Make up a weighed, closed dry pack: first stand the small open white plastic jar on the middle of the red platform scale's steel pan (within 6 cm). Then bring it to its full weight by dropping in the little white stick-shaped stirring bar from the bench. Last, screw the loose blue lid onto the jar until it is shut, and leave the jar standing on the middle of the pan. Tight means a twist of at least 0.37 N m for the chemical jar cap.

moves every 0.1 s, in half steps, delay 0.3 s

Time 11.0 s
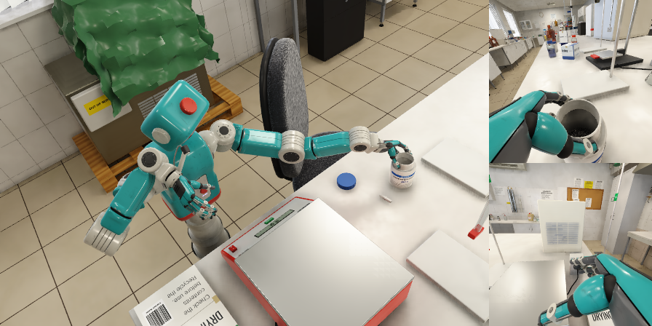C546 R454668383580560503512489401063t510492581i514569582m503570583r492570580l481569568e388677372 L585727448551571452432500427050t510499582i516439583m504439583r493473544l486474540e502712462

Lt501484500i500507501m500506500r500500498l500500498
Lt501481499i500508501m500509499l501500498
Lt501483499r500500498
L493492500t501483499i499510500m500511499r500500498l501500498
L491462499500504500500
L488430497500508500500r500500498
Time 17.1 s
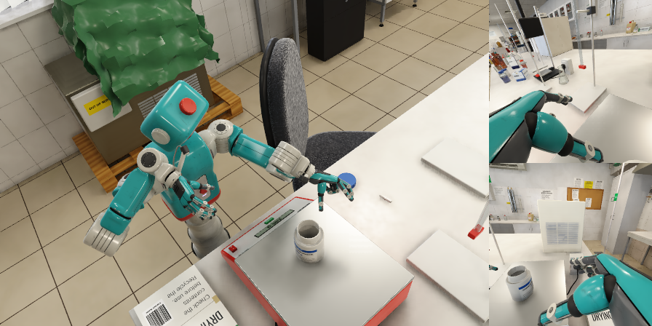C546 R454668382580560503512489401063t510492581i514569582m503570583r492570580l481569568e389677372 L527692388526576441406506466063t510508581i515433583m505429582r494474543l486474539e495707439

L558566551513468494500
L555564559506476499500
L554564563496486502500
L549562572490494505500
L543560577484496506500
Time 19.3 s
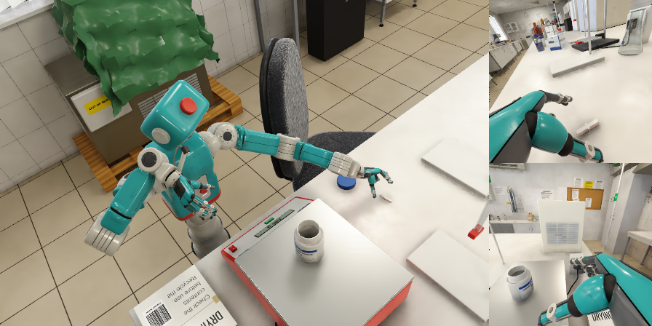C546 R454668383580560503512489401063t510492581i514569582m503570583r492570580l481569568e389677372 L568740433541577451424500435063t510508581i515433583m504437583r494474543l486474539e497723474

Lm501507485
L497498501m501502495
Lm500500496
L497500501t500493501i500505501
L500510496i500512501
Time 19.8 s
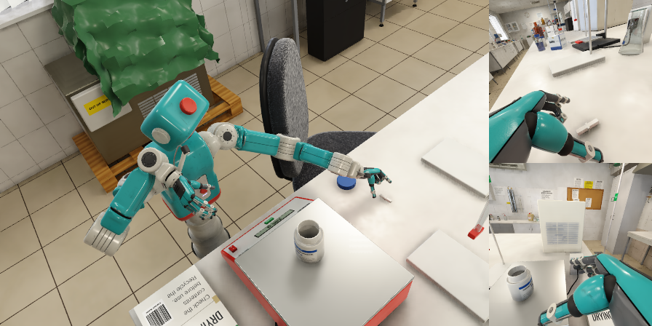C546 R454668383580560503512489401063t510492581i514569582m503570583r492570580l481569568e389677372 L567740433542577451424500435047t510508581i510431582m504471552r494474543l486474539e497723473

L506522490t500493501i500509501
L506530490t500495500
L502528494t500496500i500502500
L498524499
L496518502t500501500i499500500
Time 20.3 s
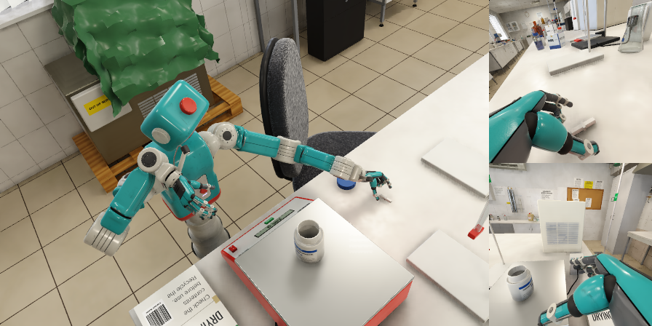C546 R454668383580560503512489401063t510492581i514569582m503570583r492570580l481569568e389677372 L569745432542577451424500435034t510500582i510441583m504471549r494474543l486474539e497724470

Lt500488499i500512499m500500499
Lt500498500i500501500
Lt501483498i502516498r500499499l500500499
Lt500504500i500495500r500499500l500500501
Lm500500501l500500501
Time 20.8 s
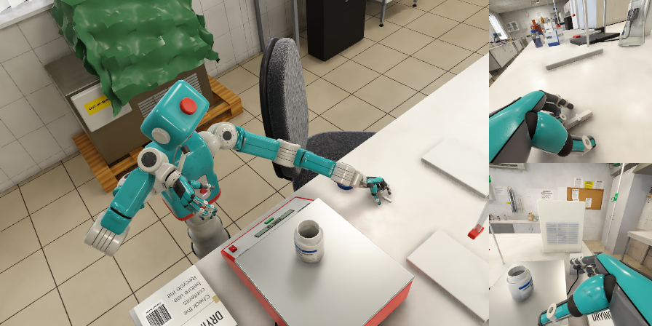C546 R454668383580560503512489401063t510492581i514569582m503570583r492570580l481569568e389677372 L569749431542577451424500435022t510491582i510448583m504471549r494474543l486474539e497725469

Lr500500501
L497498501
hold
L497498501l500500499
hold
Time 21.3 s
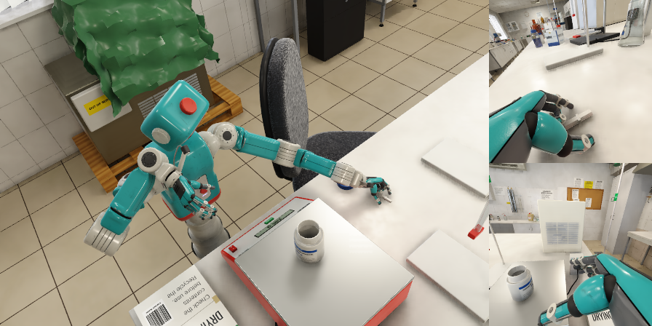C546 R454668383580560503512489401063t510492581i514569582m503570583r492570580l481569568e389677372 L569749431542577451424500435027t510495582i510444583m504471549r494473544l486474540e497725469

hold
Lt500495500i500505500
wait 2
Lt500496500i500505500
Lt500496500i500505500
Lt500496500i500505500
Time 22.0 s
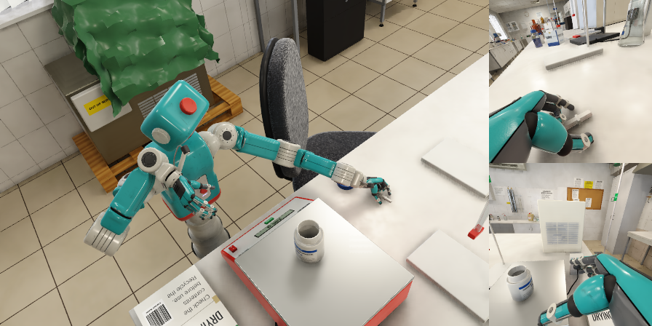C546 R454668383580560503512489401063t510492581i514569582m503570583r492570580l481569568e389677372 L570749431542577451424500435022t510491582i510448583m504471549r494473544l486474539e497725469

Lt500496500i500505500
Lt500496500i500505500
Lt500495500i500506500
Lt500495500i500506500
Lt499495500i500506500
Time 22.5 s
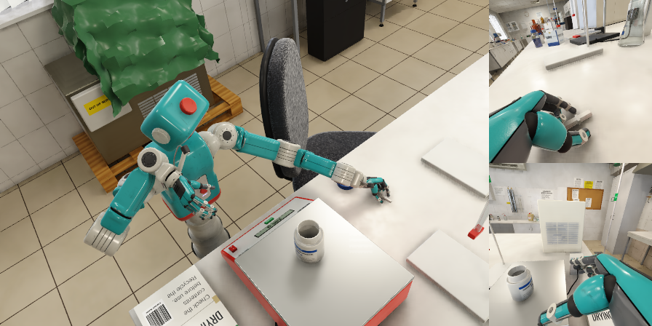C546 R454668383580560503512489401063t510492581i514569582m503570583r492570580l481569568e389677372 L570749431542577451424500435012t510486582i510455583m504471549r494473544l486474539e497725469

Lt499495500i500506500
Lt500495500i501506500
Lt500498499i500504499
L493494500t501493498i502508497m500500499r500500499
L485470493500502500500t501487495i502513494m500500498r500500498l500500499
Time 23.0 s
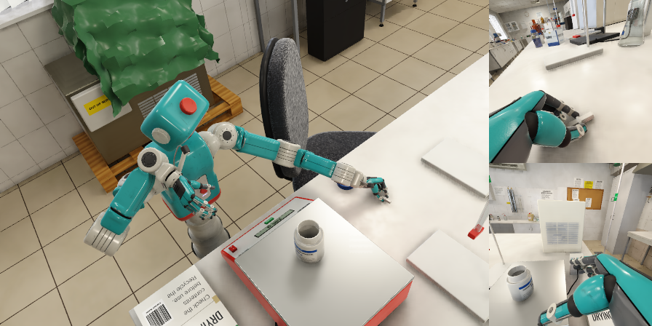C546 R454668383580560503512489401063t510492581i514569582m503570583r492570580l481569568e389677372 L570749431542577451424500435003t510480583i510462584m504471549r494473544l486474539e497725469

L478444483500506500500t502482493i502513493l501500498
L472426470498506499500i502511494m500500498r500500498
L468418458498506499500m500500498r500500498
L468420442500506496500t505485495i501514493l500500498
L469428430502506494500t505486495m500500498r500500498
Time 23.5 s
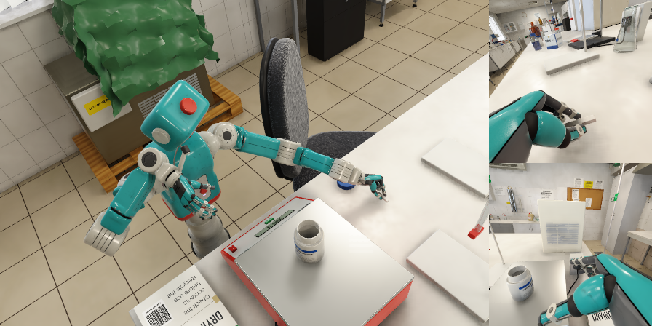C546 R454668383580560503512489401063t510492581i514569582m503570583r492570580l481569568e388677372 L566739427540577450422500437001t508479582i512464583m504471547r494473542l486474537e497724469

L471434422502506494500
L473438421503504492500
L469438423503504492500m500500498r499500498l500499499
L461436427502504494500
R496498502 L452434434502506494500
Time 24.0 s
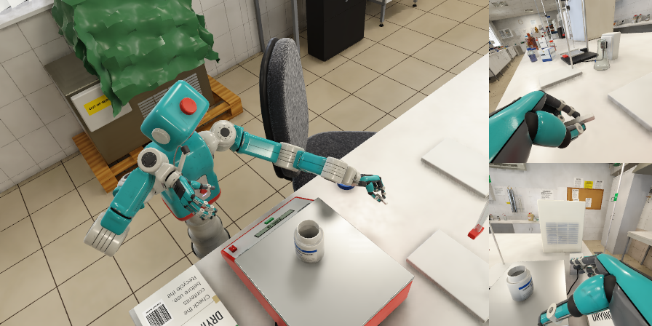C546 R454668383580560503512489401063t510492581i514569582m503570583r492570580l481569568e389677372 L559720408541576449420504441001t510478582i511463583m504471545r494473539l486474535e499718455

L445436441499510494500t503486495m500500498r500499499l500499499
L439436451497518498500e492468469
L433434460494524501500
L427434470495528504500
L422434476494528506500
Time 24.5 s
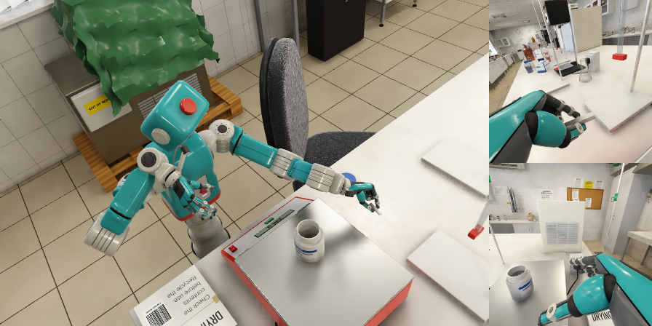C546 R454668382580560503512489401063t510492581i514569582m503570583r492570580l481569568e389677372 L546703390540574446415508448001t510478582i512463583m504471542r493473537l486473534e496709442

L420436480494526506500
L418440480495526504500
L418444480493528503500
L420452480492530505500
L428488475495522504500
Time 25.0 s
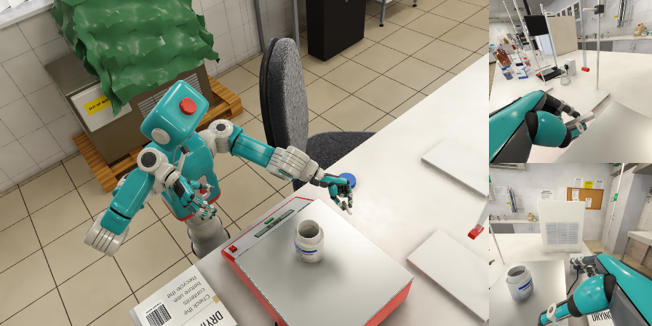C546 R454668383580560503512489401063t510492581i514569582m503570583r492570580l481569568e389677372 L525686383522572434405503470001t511478582i511463583m504471542r493472537l486473534e493702436

L437526472499512502500
L456542476500506500500
L473540483498504499500
L485532490e498524503
L491522496
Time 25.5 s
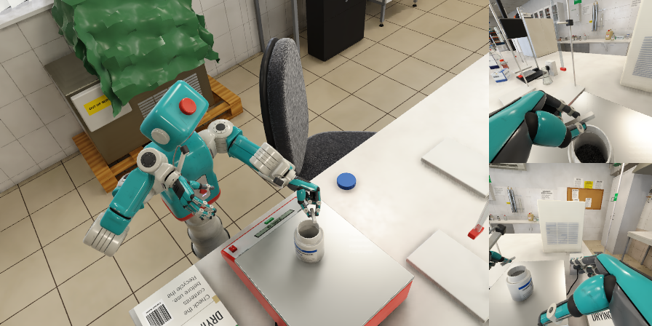C546 R454668382580560503512489401063t510492581i514569582m503570583r492570580l481569568e389677372 L507685375509570429401500487001t511478582i511463583m504471542r493472537l486473534e489704430

L496510500
hold
hold
hold
hold
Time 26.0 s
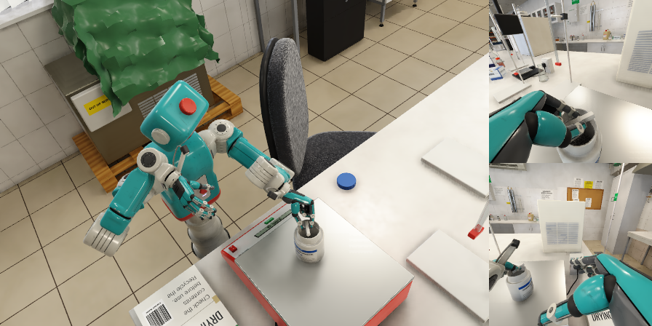C546 R454668382580560503512489401063t510492581i514569582m503570583r492570580l481569568e389677372 L505691373509570429401500488001t511478582i511463583m504471542r493472537l486473534e488708431

hold
L501500506
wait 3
L503500507t501493498i501508497
L505500510t500499500i500501500
Lt500502500i500498500
Lt500504500i499496500
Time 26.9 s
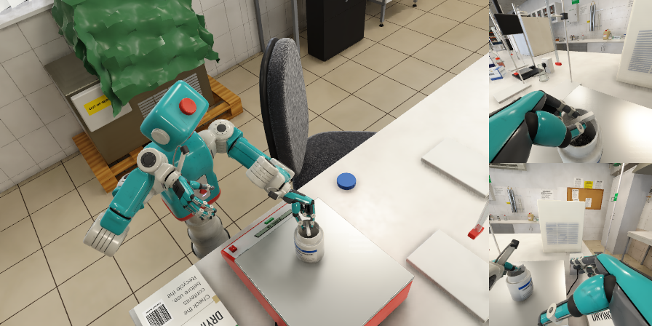C546 R454668382580560503512489401063t510492581i514569582m503570583r492570580l481569568e389677372 L506691374509570429401500488001t511478582i512463583m504471542r493472537l486473534e489708431

Lt500510500i500488499m500500502r500500501l500500501
Lt499513500i499485499m500500504l500501502
Lt499508500i499489500r500501504
Li499495500m500500504r500501503l500501503
Lm500500504
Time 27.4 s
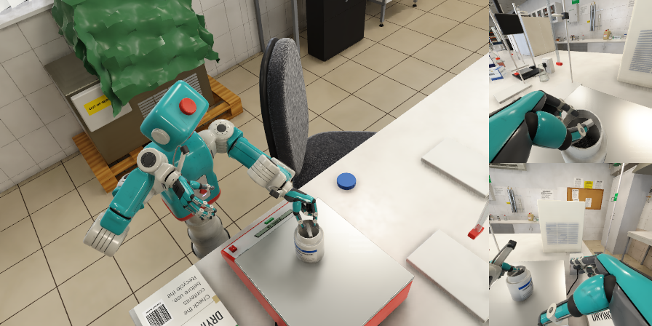C546 R454668382580560503512489401063t510492581i514569582m503570583r492570580l481569568e389677372 L506691375509570429401500488013t511486582i511455583m504471543r493472538l486473534e489709432

Lr500500501l500500502
Lr500500501
Lr500500501
L499498502r500500501l500500501
R498490503e503496499 L499488502r500500502l501500501e493494493
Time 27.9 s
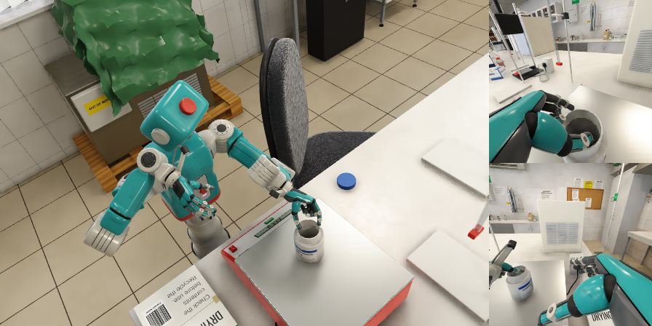C546 R454668382580560503512489401063t510492581i514569582m503570583r492570580l481569568e389677372 L506691374509570429401500488023t510492582i510447583m504471549r493473541l485474538e489709432

R498474503e502482501 L500474504e483484489
R498460503e502468501 L500460504e479472489
R498452503e501460503 L498450503e479460489
R498446503e502458504 L498446503e480454487
R500452504e502460504 L498452503e482458491
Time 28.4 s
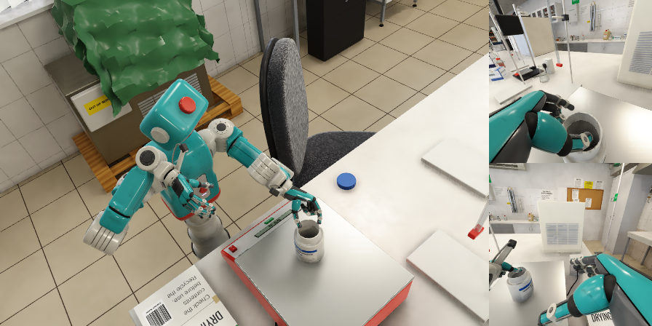C546 R454664383580560503512489401063t510492581i514569582m503570583r492570580l481569568e389673373 L507687375509570429401500488023t510492582i510447583m504471549r493473543l486474539e486705430

R501458503e499464502 L499458502e485462493
R499464502e500468500 L501462503e488466497
R499462502e500466500 L498460503e486462496
R500456504e499460502 L498456503e484458495
R500454504e499460502 L499456502e484458495
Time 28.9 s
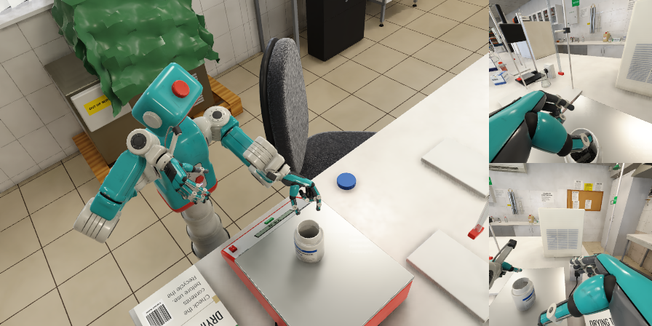C546 R454652383580560503512489401063t510492581i514569582m503570583r492570580l481569568e389662374 L506674375509570429401500488023t510492582i510447583m504471549r493473544l486474539e482694428

R499456502e500464500 L501458503e484460495
R500462500e500466500 L501464503e483464494
R501474503e497472498 L499474502e482472495
R501488503 Le484486495
hold
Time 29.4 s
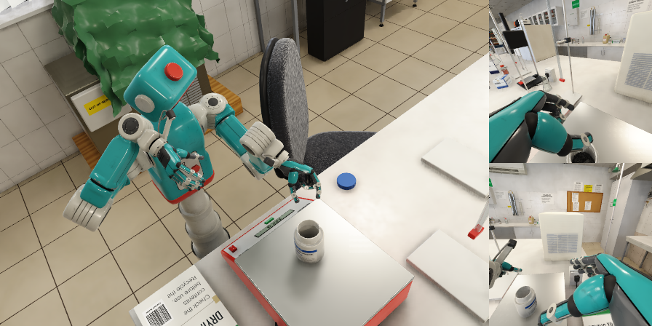C546 R454641383580560503512489401063t510492581i514569582m503570583r492570580l481569568e388650374 L506663375509570429401500488023t510492582i510447583m504471549r493473544l486474539e478684426

hold
hold
hold
L513494532502492504500t500505500i500495500e518494509
L528496556507482507500t500510500i500490500e531490518
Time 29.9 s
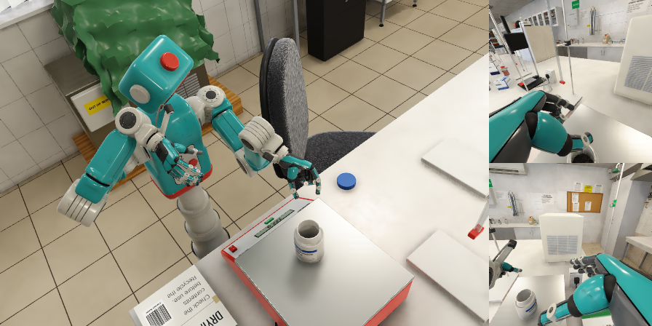C546 R454638382580560503512489401063t510492581i514569582m503570583r492570580l481569568e388648374 L506661374509570429401500488023t510492582i510447583m504471549r493473544l486474539e476682426

L543512563510474511500t500509500
L551530561507468514500
L558544561506466516500
L562550563506466516500
L562552563507466514500
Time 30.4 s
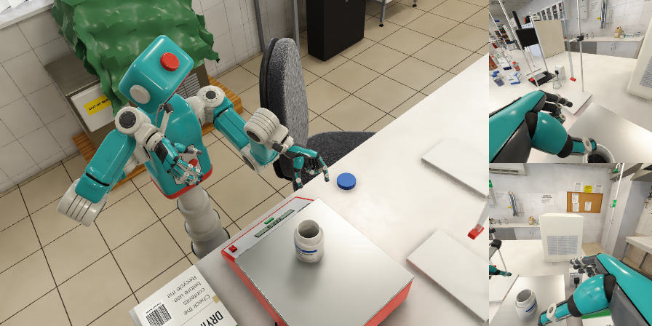C546 R454638382580560503512489401063t510492581i514569582m503570583r492570580l481569568e388648374 L514663385514574434404495473036t510500582i510438583m504471549r493473544l486474539e482683430

L559552564507466514500
L554558563506466516500
L547564564506466516500
L538568563510468514500
L529572562511470512500
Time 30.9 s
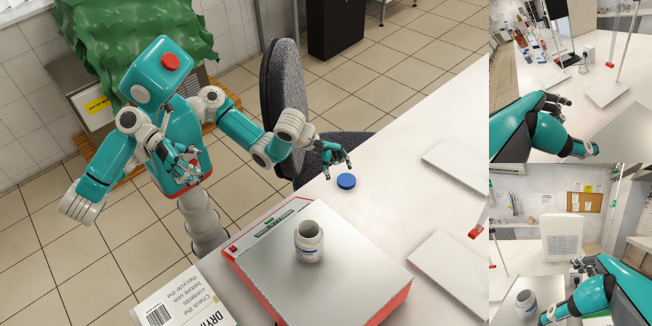C546 R454638382580560503512489401063t510492581i514569582m503570583r492570580l481569568e388648374 L531677401522580445419484444037t510501582i510437583m504471549r493473544l486474539e486689438

L519576562514472511500
L511578561517474511500
L504578560518476509500
L501578558516476508500
L495580556516478508500
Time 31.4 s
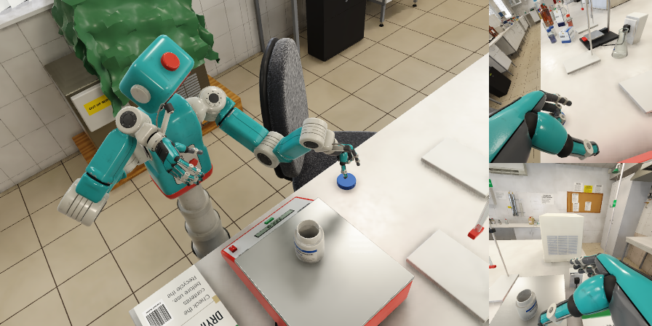C546 R454638383580560503512489401063t510492581i514569582m503570583r492570580l481569568e388648374 L540697418525588460440482422037t510501582i510437583m504471549r493473544l486474539e487697446

L492584554518478509500
L490584556518476509500
L491584558516476508500
L497574560515480507500
L506560561510484506500
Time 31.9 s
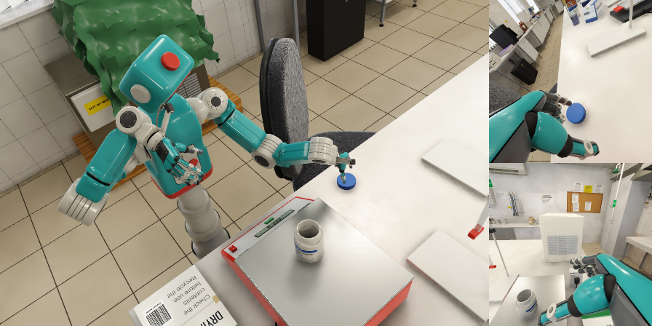C546 R454638383580560503512489401063t510492581i514569582m503570583r492570580l481569568e388648374 L540720434524595480460491409037t510501582i510437583m504471549r493473544l486474539e483706454

L514544556507488504500
L515528547505492503500
L508512529502496501500
L501502510500498500500
hold
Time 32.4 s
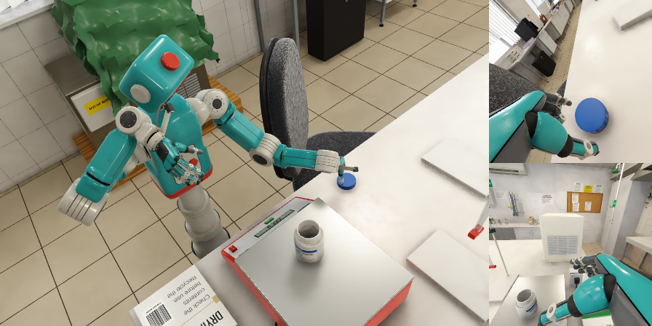C546 R454638383580560503512489401063t510492581i514569582m503570583r492570580l481569568e388648374 L542737449520598494475499403037t510501582i510437583m504471549r493473544l486474539e482709460

hold
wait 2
L496496500
L494496498
hold
hold
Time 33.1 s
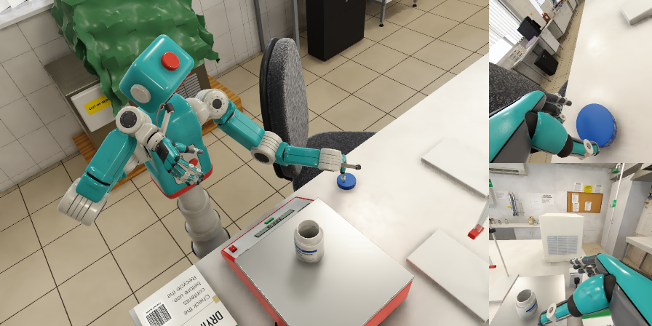C546 R454638383580560503512489401063t510492581i514569582m503570583r492570580l481569568e388648374 L543738452520598495476499403037t510501582i510437583m504471549r493473544l486474539e483708460

hold
Lm500500501
Lt500501500i501498500m500500508
Lt500504500i503495500m499493522
Lt500505499i505494499m499474530
Lt500505499m500461524
Lm501467511
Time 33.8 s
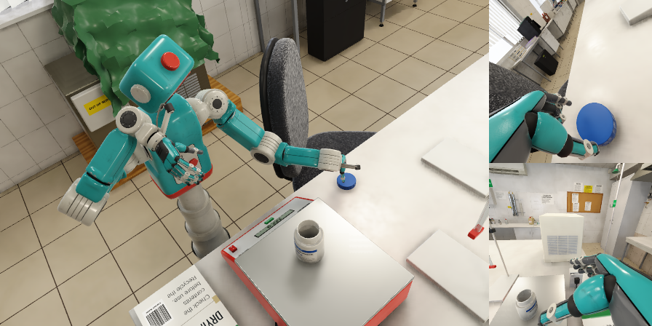C546 R454638383580560503512489401063t510492581i514569582m503570583r492570580l481569568e388648374 L543738451520598495476499403038t510502582i511436583m504471554r493473544l486474539e482709460

Lm501481502
hold
hold
L502514501
L505530503
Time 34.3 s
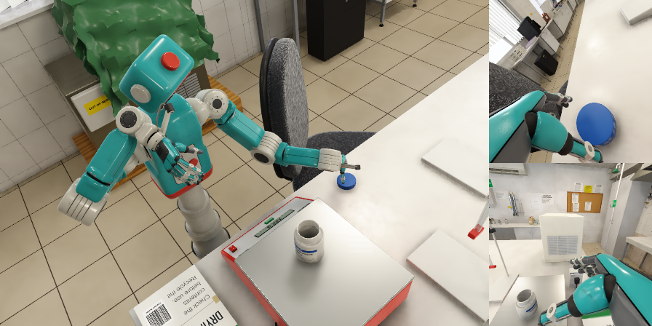C546 R454638383580560503512489401063t510492581i514569582m503570583r492570580l481569568e388648374 L543738451520598495476499403063t510508581i515433583m504431583r493473544l486474539e482709460

L503534502
L501532503
L498526503
L498518503
L496510502
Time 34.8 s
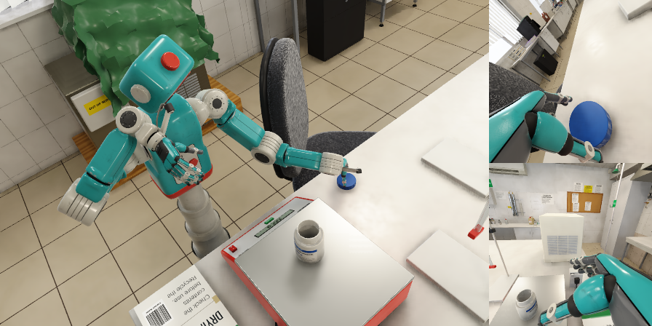C546 R454638383580560503512489401063t510492581i514569582m503570583r492570580l481569568e388648374 L544744451520598495476499403063t510508581i515433583m504430583r493473544l486474539e483708459

hold
L497498501
hold
hold
Lt500493501i501502500m500505500
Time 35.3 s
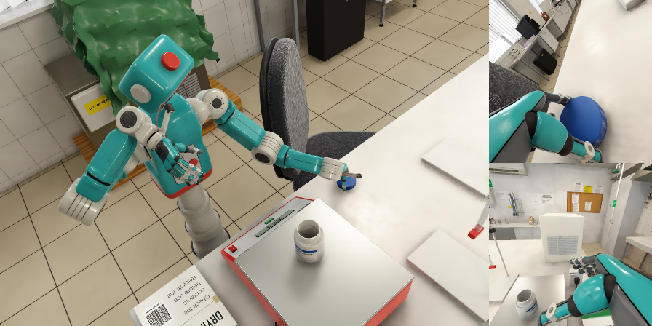C546 R454638383580560503512489401063t510492581i514569582m503570583r492570580l481569568e388648374 L544748452520598495476499403063t510508581i515433583m504430583r493473544l486474539e483707459

hold
Lm500505500
Lt500500501i500496499m500505500
Lm500505500
Lm500505500
Lt500495501i499500500m500501500
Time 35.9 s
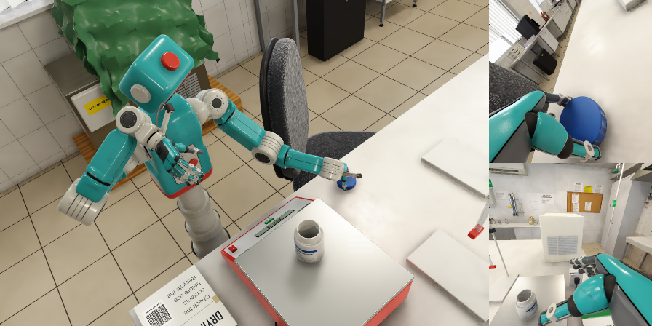C546 R454638383580560503512489401063t510492581i514569582m503570583r492570580l481569568e388648374 L544748452520598495476499403060t510505582i516434583m504435583r493473544l486474539e483707459

Lt500488502i500504501m500502500r500500499
Lt500485502i500505502m500504500r500500498l500500498
Lt500489501i500504501m500507500
Li500505501m500509499r500500498
Lr500500498l500500498
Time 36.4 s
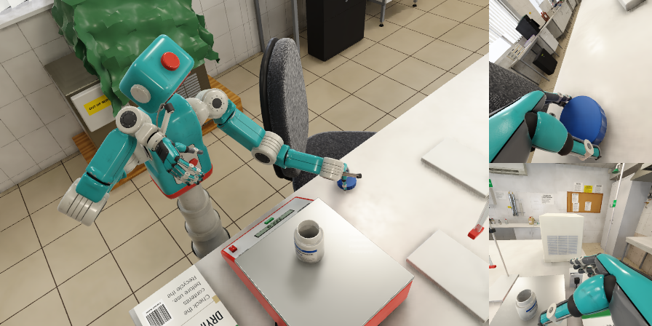C546 R454638383580560503512489401063t510492581i514569582m503570583r492570580l481569568e388648374 L544748452520598495476499403057t510502583i515433583m504437583r493473543l486474539e483707459

R497502501 L496494500i500503501m500507500
R505514496502498497500 L487474482500502500500t500488501m500505500r500500498
R515530491504494491500 L478452464500506500500
R523544486506492487500 L475434451500510500500r500500498l500500499
R528552482506490487500 L478422441501512498500
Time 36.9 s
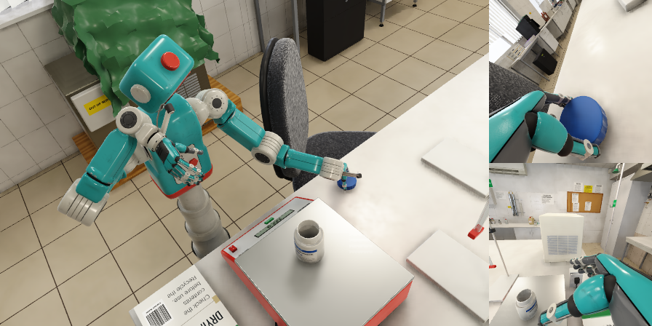C546 R455640382580560504513490401063t510492581i514569582m503570583r492570580l481569568e388650374 L544746450520598494476499403056t510503582i516434583m504438583r494474540l486474536e483708458

R532556483507488485500 L491418437509516489500t500490501i499503501m501507500l500499499
R533556486508490484500 L502418435517520480500
R534554488507490485500 L510418433522522476500
R536554488507488485500 L511420431523522475500
R537556483509488487500 L499422431521522475500
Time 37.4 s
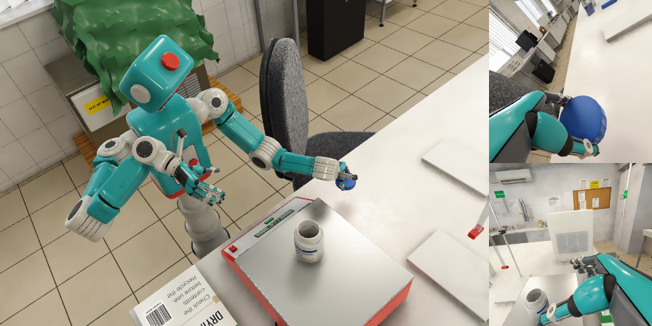C546 R464653378586548515521494402063t510492581i514569582m503570583r492570580l481569568e387663371 L541726434527596498463508407056t510502582i515434583m504438583r494474538l486473534e482705451

R536556480510490485500 L484424433518522479500
R534556481508490484500 L470430431512522489500
R532556483507490485500 L460436429503526502500e494464461
R534556484507490485500 L451440433497528512500
R535558482507490485500 L446444437493528519500
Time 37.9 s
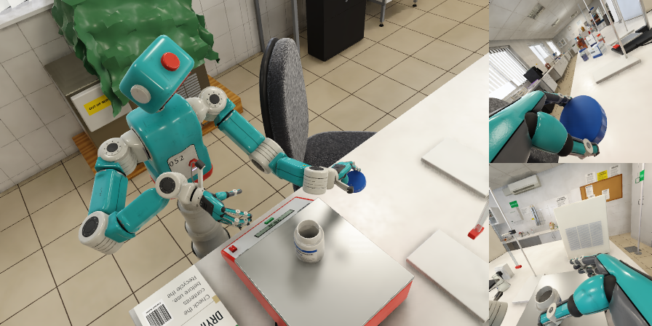C546 R474668373590534528530498405063t510492581i514569582m503570583r492570580l481569568e388676371 L540706414545589508449532420056t510502582i515434583m504438583r494474538l486473534e483696439

R535558482508488484500 L442446439491528521500
R534558484508488484500 L437448438491526521500
R533558490507490485500e533544523 L434450436493526519500
R529558495504494491500e535544527 L433452438493526519500
R525554502503498495500e532538528 L435454442493526522500
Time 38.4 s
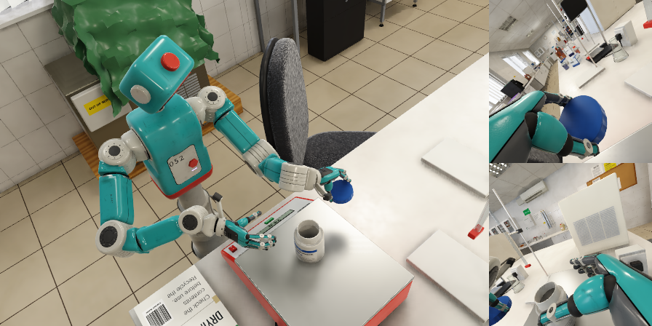C546 R484684368590519539540500408063t510492581i514569582m503570583r492570580l481569568e393688375 L525691395530595493426518435056t510502582i515434583m504438583r494474538l486473534e479687429

R521548509e529530526 L439462444493526522500
R515540510e525522521 L448486452493522515500
R512532510e520516517 L460510462496516507500
R508524510e517512514 L476526478498508503500e495494497
R505518508e513506509 L489530491499504502500e507504504
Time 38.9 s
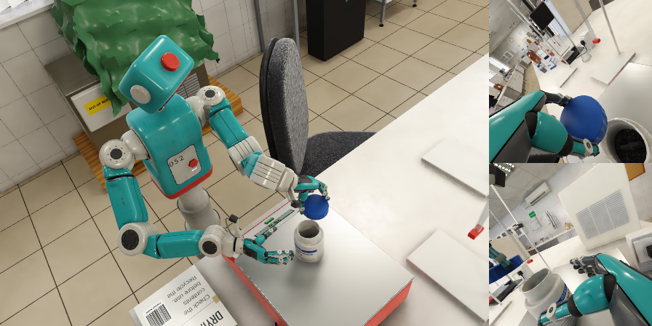C546 R491698368590514542543500410063t510492581i514569582m503570583r492570580l481569568e400698382 L508682378511598482412501453056t510502582i515434583m504438583r494474538l486473534e471674421

R503510507e509500504 L497520501
Re507498500 Lt501490501i501502500m499507499r500499499l500500499
R498498503 L498500506
hold
hold
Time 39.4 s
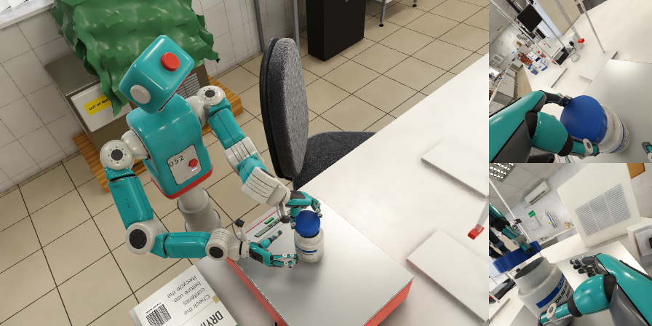C546 R493702369590514542543500410063t510492581i514569582m503570583r492570580l481569568e402701385 L505687374508598481410499457056t510502582i515434583m504438583r494473538l486473534e470675421

hold
R498498506 L499500509
R497496508 L500500512
hold
hold
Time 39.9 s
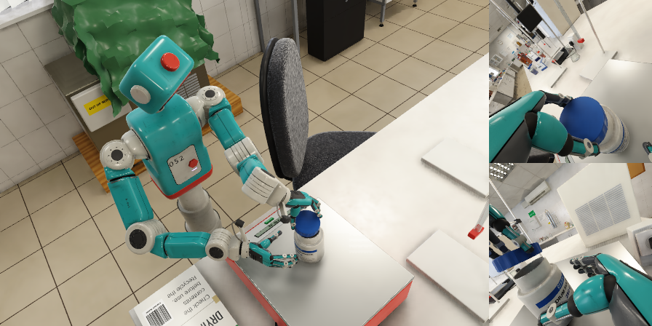C546 R493702369590514542543500409063t510492581i514569582m503570583r492570580l481569568e402701385 L505687374508598481410499457056t510502582i516435583m503438583r494473537l485473533e470675421

hold
hold
hold
hold
Lt499490501m500506500r500499500
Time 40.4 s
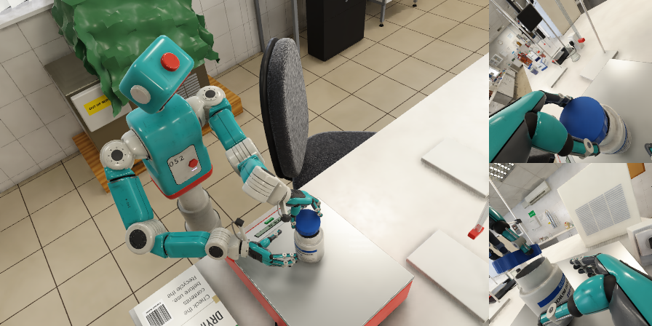C546 R492702369590514542543500410063t510492581i514569582m503570583r492570580l481569568e402701385 L505687375508598481410499457056t510502582i516435583m503438583r494473537l485473533e471676421

hold
L498500506497500498500
L498504506490500494500
L498506506483500489500e514530516
L498508506479500484500
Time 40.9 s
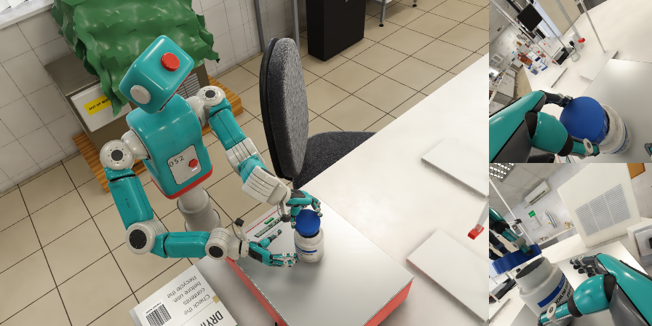C546 R492702369590514542543500410063t510492581i514569582m503570583r492570580l481569568e402701385 L505687375509598480410499457056t510502582i516434583m503438583r494472537l485473533e471677421

L498508506483500486500e514528516
L497504505490500494500
L498500503
hold
hold
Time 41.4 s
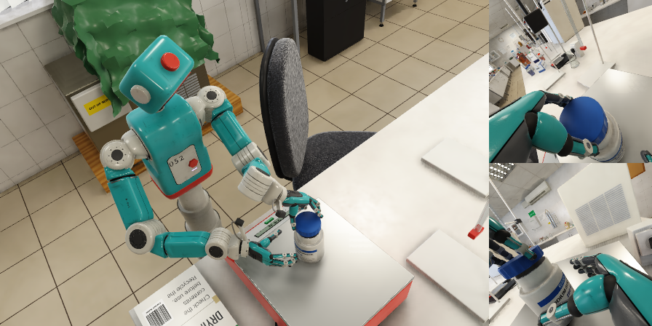C546 R493702369590514542543500410063t510492581i514569582m503570583r492570580l481569568e402701385 L505689375519592466410502457056t509502582i516434583m503438583r494472537l485473533e474685425

hold
hold
L499498502i499501500m501507500
hold
hold
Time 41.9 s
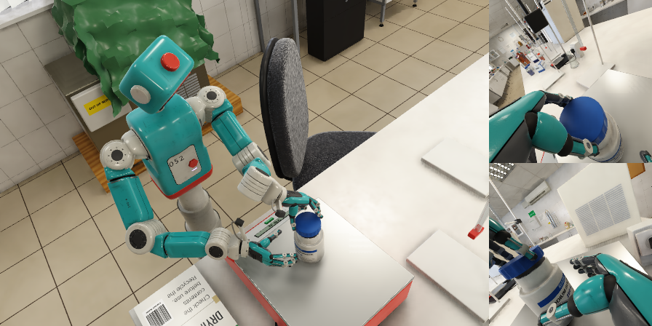C546 R492702369590514542543500410063t510492581i514569582m503570583r492570580l481569568e402701385 L505689375518592466410502457056t509502582i516434583m503438583r494472537l485473533e474685425

hold
hold
hold
hold
hold
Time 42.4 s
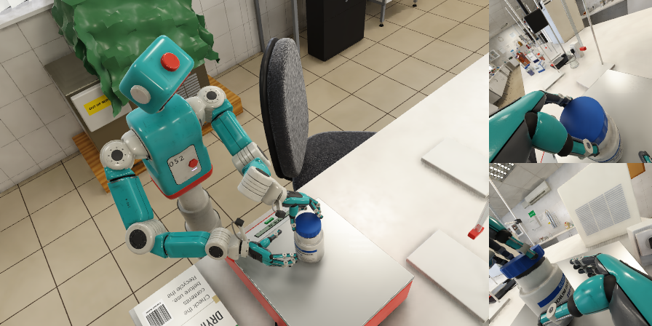C546 R492702369590514542543500410063t510492581i514569582m503570583r492570580l481569568e402701385 L505689374518592466410502457055t509502582i515435583m504438583r494472537l485473533e474684425

hold
hold
hold
hold
hold
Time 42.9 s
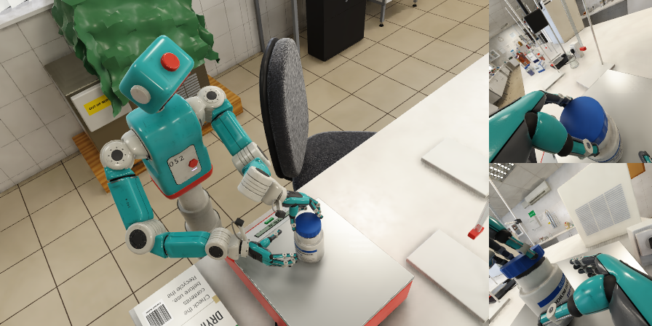C546 R492702369590514542543500410063t510492581i514569582m503570583r492570580l481569568e402701385 L505689374518592466410502457055t509502582i515435583m504438583r494472537l485473533e474684425

Lt501490501m500506500
hold
hold
hold
hold
